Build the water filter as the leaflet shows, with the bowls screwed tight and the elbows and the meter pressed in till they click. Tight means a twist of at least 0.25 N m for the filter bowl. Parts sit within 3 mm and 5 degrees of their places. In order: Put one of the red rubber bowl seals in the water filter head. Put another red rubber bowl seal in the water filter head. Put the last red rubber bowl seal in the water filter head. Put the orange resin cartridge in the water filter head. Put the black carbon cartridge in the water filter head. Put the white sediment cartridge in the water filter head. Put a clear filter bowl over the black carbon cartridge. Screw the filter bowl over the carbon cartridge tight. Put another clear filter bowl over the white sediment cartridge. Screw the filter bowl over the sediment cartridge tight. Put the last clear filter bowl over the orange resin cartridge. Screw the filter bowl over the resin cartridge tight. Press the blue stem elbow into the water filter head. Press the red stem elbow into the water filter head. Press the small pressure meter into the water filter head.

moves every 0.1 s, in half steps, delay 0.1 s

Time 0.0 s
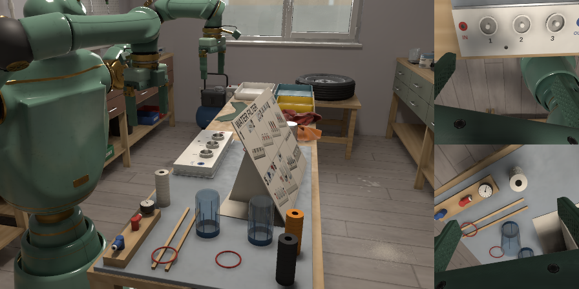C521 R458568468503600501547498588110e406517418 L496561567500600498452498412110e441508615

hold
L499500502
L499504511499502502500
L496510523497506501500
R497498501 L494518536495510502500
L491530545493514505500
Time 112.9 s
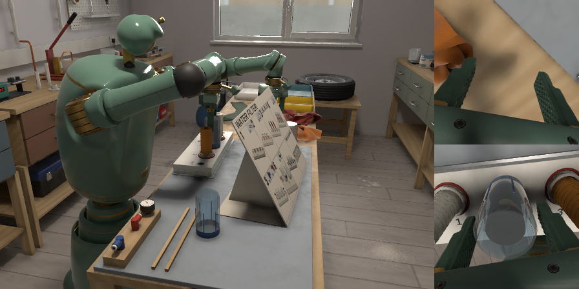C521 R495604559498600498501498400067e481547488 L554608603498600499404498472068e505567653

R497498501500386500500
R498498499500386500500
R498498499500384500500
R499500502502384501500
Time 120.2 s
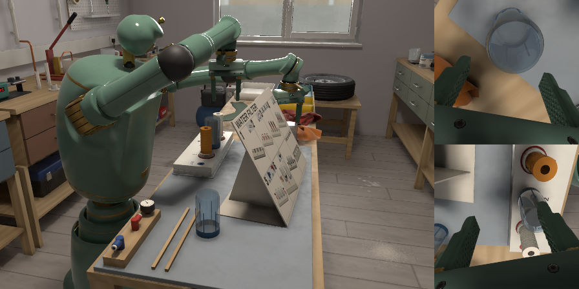C521 R508575544497600502400497496067e474535480 L567611580498600499404498472080e514568625

L506522473
L501512487
hold
L500498500
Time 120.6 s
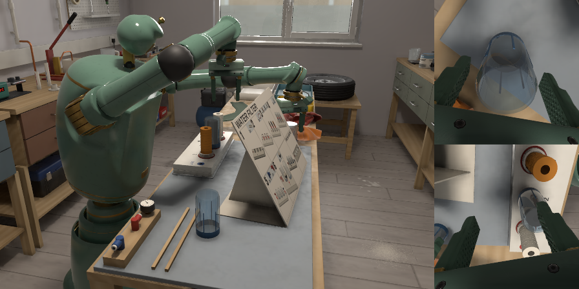C521 R508575544497600502400497496067e474535480 L568616575498600499404498472080e514570622

hold
hold
L498498499500500500471
hold
hold
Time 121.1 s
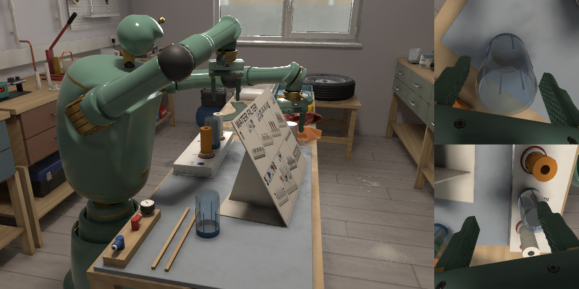C521 R508575544497600502400497496067e474535480 L568616575499600499404498472075e514570622

hold
L499498502
hold
L499498502500500500504
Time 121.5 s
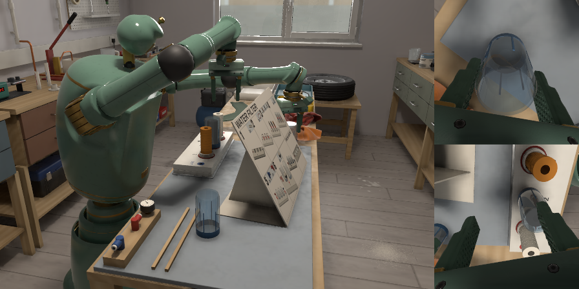C521 R508575544497600502400497496067e474535480 L568616575498600499404498472058e514570622

hold
L498498499
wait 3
L492482502
L481466505
L455458512
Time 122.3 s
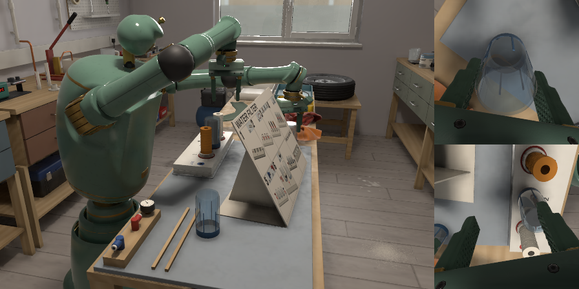C521 R508575544497600502400497496067e474535480 L567614575499600498404498472058e514568624

L426462518
L413474521
L415486522
L431494517
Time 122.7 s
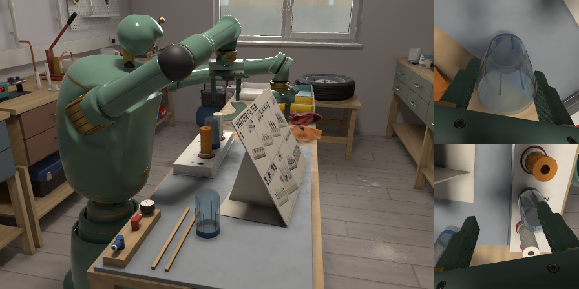C521 R508575544497600502400497496067e474535480 L554607578500600498404499472058e511565636

L450496511
L472498505
L489500503
hold
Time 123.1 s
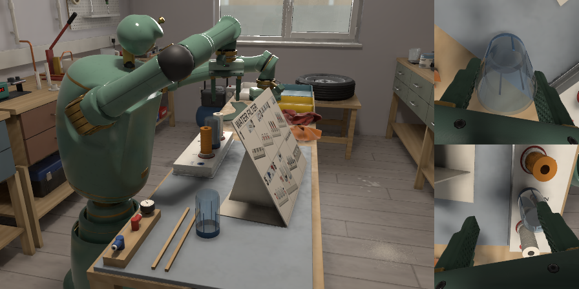C521 R508575544497600502400497496067e474535480 L543607580499600498404498472058e509563643

hold
L498496499
R498494499 L497488501
R496482500e492482502 L499476502e493474501
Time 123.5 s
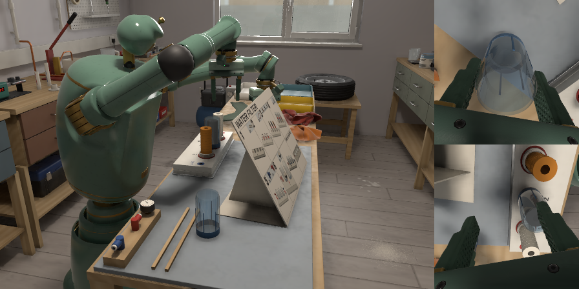C521 R508574544497600502400497496067e474535480 L543606581498600499404498472058e509563643

R496470500e485466506 L497466501499500497500e488458498
R495458502e482454508 L496456500e486452497
R495452502e481450510 L496450500e485450494
R498448499e481448510 L499448502e486446492
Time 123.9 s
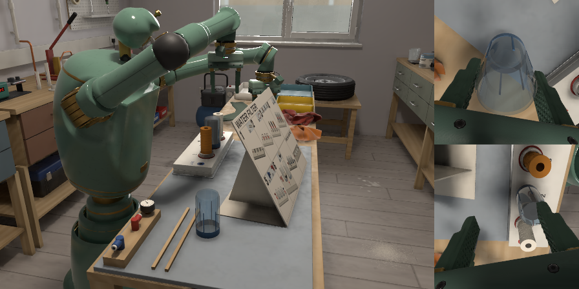C521 R507567544498600502400498496067e471528482 L543598581500600498404499472058e507555643

R500450500e481448510 L499448502e486446492
R497456501e484454509 L497454501e488452493
R497456501e484456507 L498456499e488456493
R500456500e484456507 L498458499e489456491
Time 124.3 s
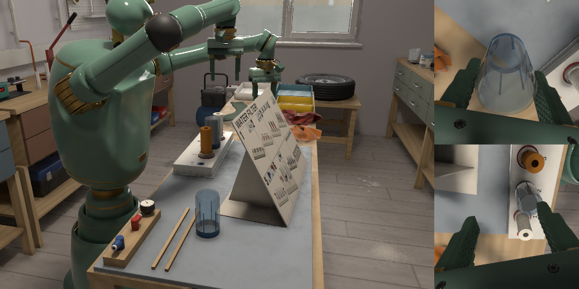C521 R507556544497600502400497496067e466515484 L542586581499600498404499472058e503542641

R500456500e486454508 L498456499e489454491
R498456499e485454510 L499454502e489454491
R498458499e486456508 L500456500e490458492
R500458500e486458508 L500460500e490460492
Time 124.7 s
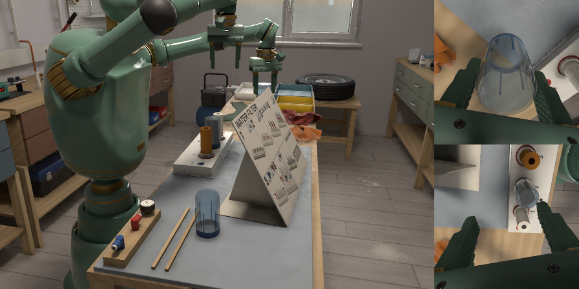C521 R507546544497600502400497496067e463505487 L543577581499600498404499472058e500532639

R500462500e489460508 L500462500e490462492
R500460500e489458508 L498458499e490458492
R497458501e488456509 L498458499e490458492
R499458502e488456509 L500458500e490458492
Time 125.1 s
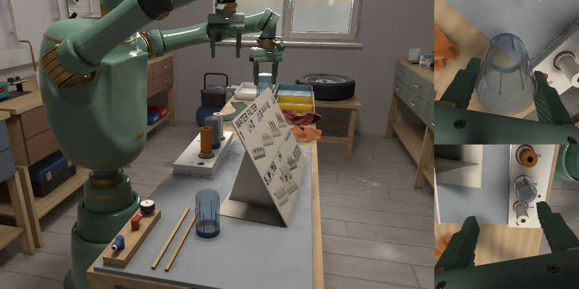C521 R507537544497600502400497496067e460495489 L543568581499600498404499472058e498523638

R500458500e491458509 L500458500e491458491
R501458498e491456509 L500458500e491458491
R501464498e492460507 L497464501e493464492
R500474500e494466503 L498472499500500500500e495470493
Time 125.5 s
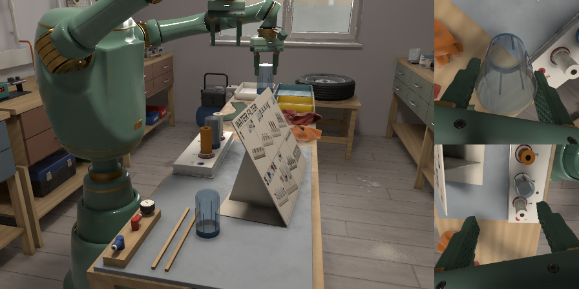C521 R508530544497600502400497496067e459488490 L543561581499600498404499472058e497516636

R500486500e496480503 L500486500
hold
hold
hold
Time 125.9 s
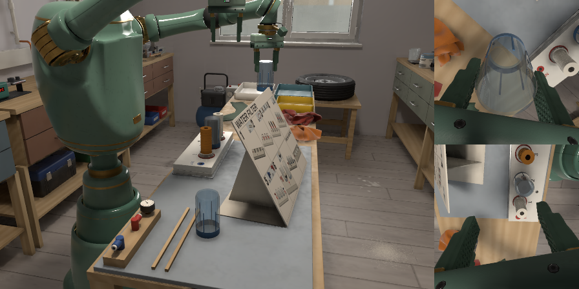C521 R508528544497600502400497496067e458484491 L543559581499600498404499472058e496513635

hold
hold
L476504498500494500500
L449512497502484501500
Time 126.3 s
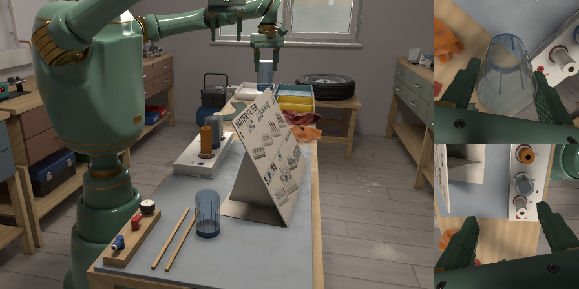C521 R508527544497600502400497496067e458484491 L542559581499600498404499471058e496512635

L420518497500466500500
L397522496499452502500
L384526495498442504500
L381530496500436504500
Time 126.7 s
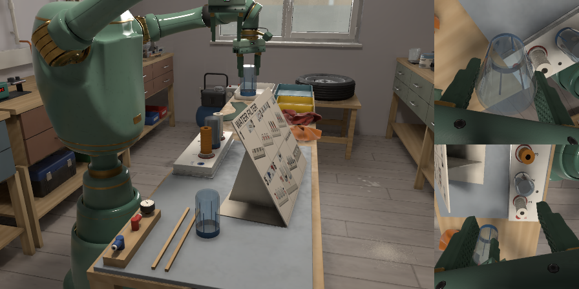C521 R508527544497600502400497496067e458484491 L524563579500600498416499446058e493511644

L389538498501438503500
L402546500501446503500
L433550502498462504500
L466546499499478502500
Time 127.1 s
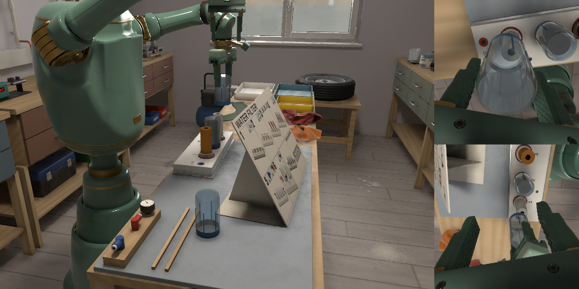C521 R508527544497600502400497496067e458484491 L502574579500600498448498415058e490509651

L487526499499490502500
L496508500
hold
hold
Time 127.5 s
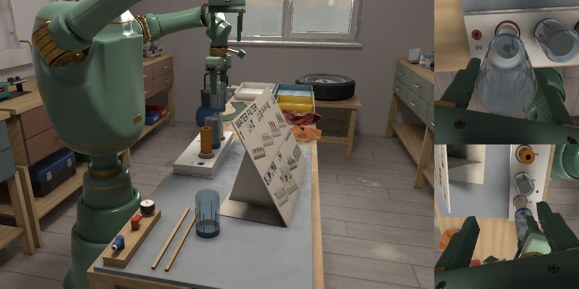C521 R508527544497600502400497496067e458484491 L501578579499600498452498412058e491511651

L502520496
L502544492
L499564493
L497572496
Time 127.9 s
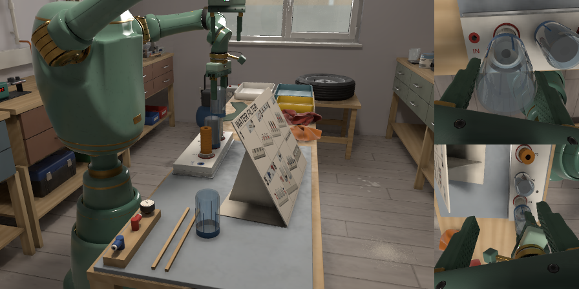C521 R508527544497600502400497496067e458484491 L501584578499600498452498412058e492514650

L497572501
L497566501
L497552501
L497534501500502500500
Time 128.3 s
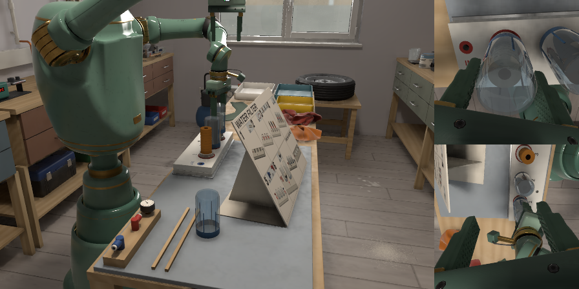C521 R508527544497600502400497496067e458484491 L501601577499600498452498413058e493525649

L498516499500514500500
L498506499500530500500
L498506499500548500500
L498502499499562502500
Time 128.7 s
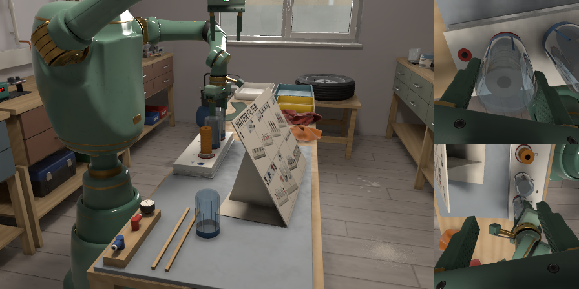C521 R508527544497600502400498496067e458484491 L501603578499600499438499421058e493526648

L496496498500584500500
L497496496500604500500
L497496496500610500500
L497496496500612500500
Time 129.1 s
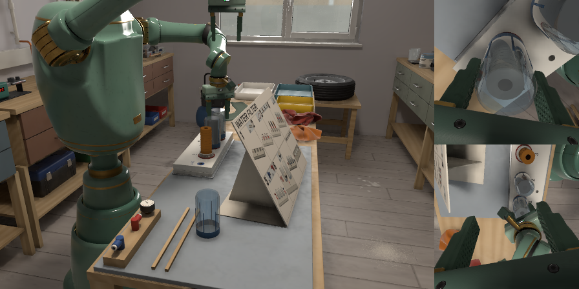C521 R508527544497600502400497496067e458484491 L499604579498600500401498487058e493531649

L496496498500614500500
L496496498500614500500
L496496498502616501500
L496496498502614501500
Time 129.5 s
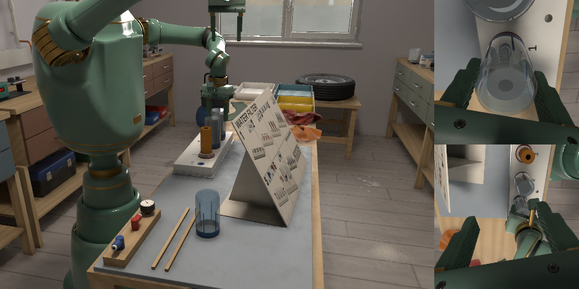C521 R508527544497600502400497496067e458484491 L499604580499600501426498567058e492535650

L496496498502614501500
L498496499502614501500
L498496499502612501500
L498496499502614501500
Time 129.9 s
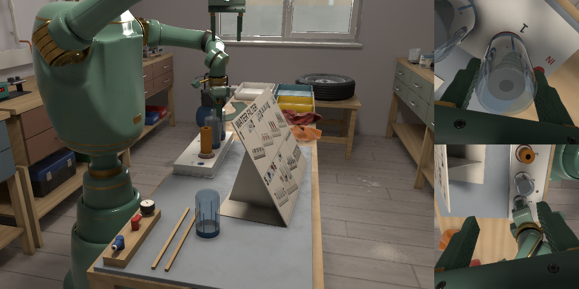C521 R508527544497600502400497496067e458484491 L500604582500600502502498600058e491539651

L498496499502614501500
L498498499502614501500
L498496499503614499500
L498496499503614499500
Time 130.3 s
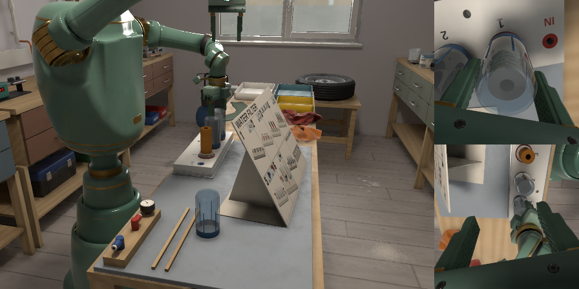C521 R508527544497600502400497496067e458484491 L501604582501600502570498572058e490541652

L499496497501614498500
L499496497501606498500
L499496497501568498500
hold
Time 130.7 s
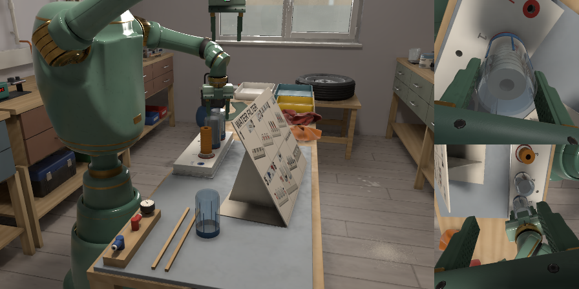C521 R508527544497600502400497496067e458484491 L503604581502600500600498498058e489545652

L496496498501504498500
hold
hold
L498498499500500500500
hold
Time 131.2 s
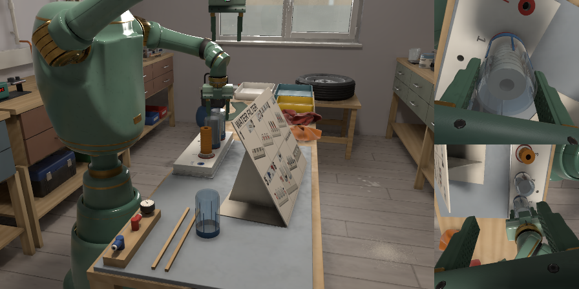C521 R508527544497600502400497496067e458484491 L503604581502600500600498496058e489545652

hold
hold
L498498499500500500500
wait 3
L498498499500500500514
L498498499500500500509
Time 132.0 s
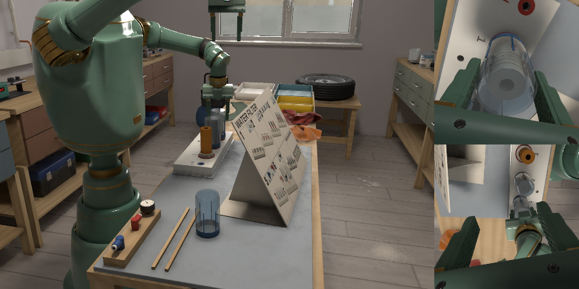C521 R508527544497600502400497496067e458484491 L503604581502600500600498496058e489545652

hold
hold
hold
L500500500500468500500
L497498496500418500500
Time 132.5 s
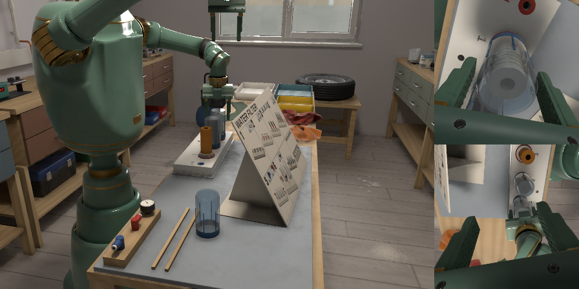C521 R508527544497600502400497496067e458484491 L503604581502600500600498495067e489545652

L498496495502390501500
L497498496502382501500
L498498499501382498500
L500498500499382497500
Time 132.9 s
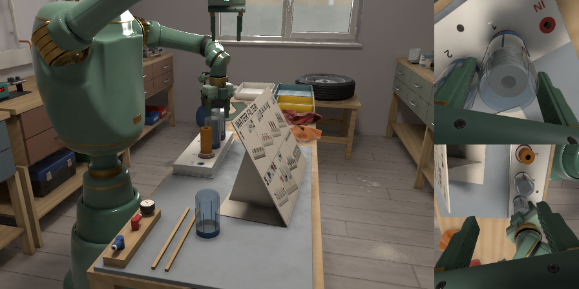C521 R508527544497600502400497496067e458484491 L502603581501600502570498571067e491541651

L500498500498382499500
L497500501500384500500
L497500501500382500500
L498498499500382500500
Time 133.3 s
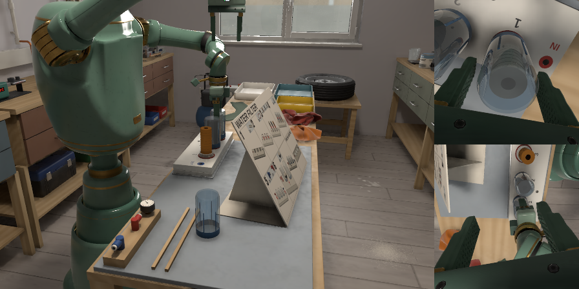C521 R508527544497600502400497496067e458484491 L500603582500600502500498600067e491538651

L500498500500382500500
L500500500500382500500
L500498500500382500500
L498498499500382500500
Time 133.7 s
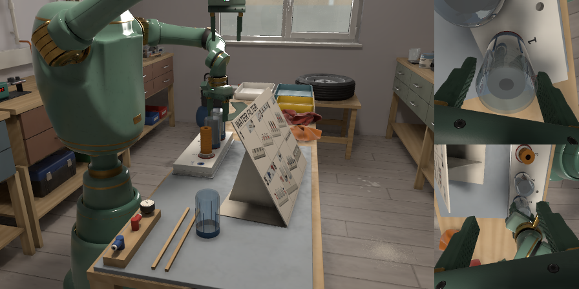C521 R508527544497600502400497496067e458484491 L499604580498600501415498553067e492533650

L497498501500384500500
L499498502500384500500
L500498500498382499500
L498500499500380500500
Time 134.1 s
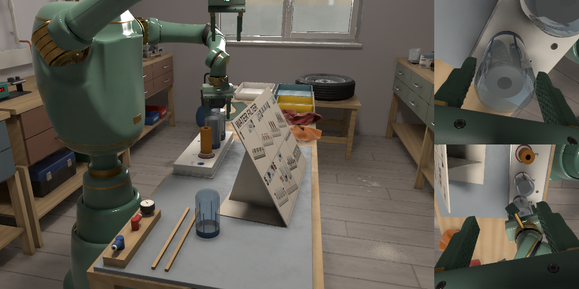C521 R508527544497600502400497496067e458484491 L499603579499600499405499468067e493529649

L497500501500384500500
L500498500500382500500
L500498500500382500500
L500498500500382500500
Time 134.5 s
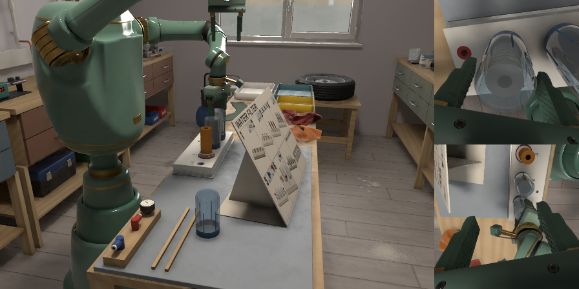C521 R508527544497600502400497496067e458484491 L500603578500600499455499411067e493526648

L500498500498384499500
L498498499498384499485
L498500499500414500500
L498498499500460500500
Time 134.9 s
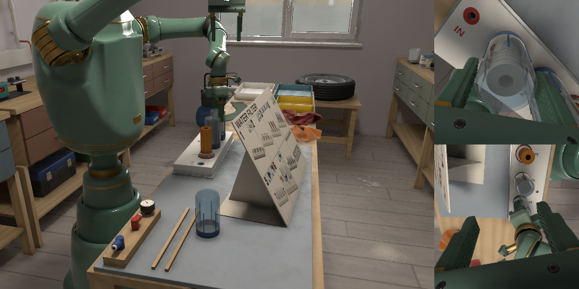C521 R508527544497600502400497496067e458484491 L502603578502600499548498412058e494521647

hold
hold
L498500499500532500500
L499500497500580500500
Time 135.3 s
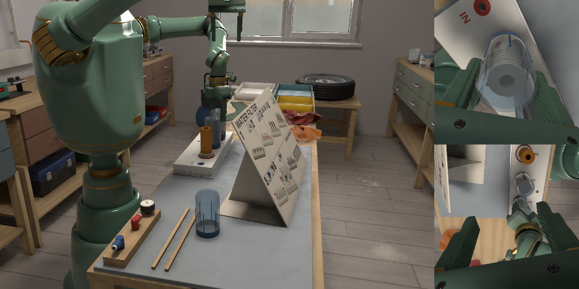C521 R508527544497600502400497496067e458484491 L502603579502600499554498416058e494521647

L499500497500610500500
L498500499500616500500
L498500499500620500500
L498500499500620500500
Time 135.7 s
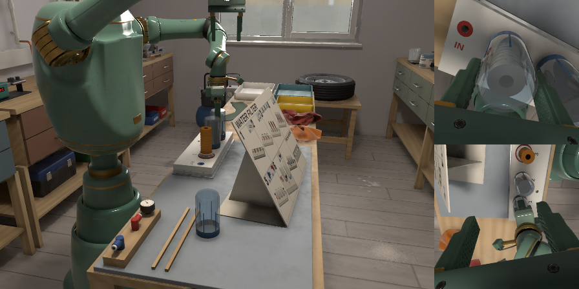C521 R508527544497600502400497496067e458484491 L501603578501600498477498403058e493525649

L499500497502618501500
L499500497502620501500
L497500496500620500500
L497500496500620500500
